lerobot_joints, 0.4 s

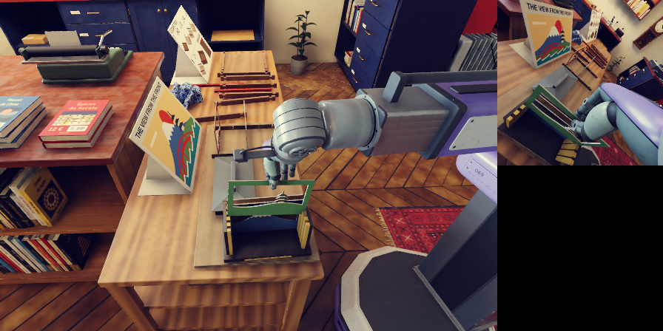R joints 4 95 81 -33 -97 92, 620 -138 233, 0 7 -100, -16 -98 -7, 0, tips 15 39 122, 21 54 121, 4 54 122, -13 54 119, -28 51 106. Torso joints 682. Base. Camera 781 266 680, -19 -71 -68, -96 27 -1
{"j1.pos": 4.2, "j2.pos": 94.7, "j3.pos": 81.4, "j4.pos": -32.8, "j5.pos": -96.9, "j6.pos": 91.6, "grip.pos": 0, "thumb_x.pos": 15.4, "thumb_y.pos": 39.4, "thumb_z.pos": 122.0, "index_x.pos": 21.1, "index_y.pos": 53.5, "index_z.pos": 120.7, "middle_x.pos": 4.5, "middle_y.pos": 54.1, "middle_z.pos": 122.4, "ring_x.pos": -12.5, "ring_y.pos": 53.6, "ring_z.pos": 119.2, "little_x.pos": -27.8, "little_y.pos": 51.1, "little_z.pos": 106.4, "t1.pos": 682.3, "forward.pos": 0.0, "left.pos": 0.0, "turn_left.pos": 0.0}

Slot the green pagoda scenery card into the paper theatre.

{"j1.pos": 4.3, "j2.pos": 93.7, "j3.pos": 95.0, "j4.pos": -32.7, "j5.pos": -98.1, "j6.pos": 90.6, "grip.pos": 0, "thumb_x.pos": 15.1, "thumb_y.pos": 44.4, "thumb_z.pos": 119.9, "index_x.pos": 20.6, "index_y.pos": 50.7, "index_z.pos": 119.9, "middle_x.pos": 4.5, "middle_y.pos": 53.1, "middle_z.pos": 121.9, "ring_x.pos": -12.4, "ring_y.pos": 52.4, "ring_z.pos": 118.8, "little_x.pos": -27.7, "little_y.pos": 51.0, "little_z.pos": 106.6, "t1.pos": 682.3, "forward.pos": 0.0, "left.pos": 0.1, "turn_left.pos": 0.0}
